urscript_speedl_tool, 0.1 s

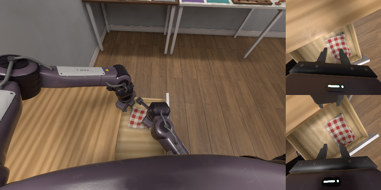R 25 667 275, -18 96 23, 56 -9 82, 40. L -85 668 350, -1 99 12, 55 -9 83, 40. Base. Head -6 57. Camera 1587, 0 84 54, 100 0 0

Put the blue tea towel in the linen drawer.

speedl(in_tool([0.045, -0.018, 0.014, 0.12, -0.15, 0.55]), a=5) # right
rq_move(163) # right
speedl(in_tool([0.060, 0.062, 0.013, 0.26, -0.11, 0.56]), a=5) # left
rq_move(162) # left
set_base([0.000, 0.000, 0.00])
set_head([0.00, 0.00])
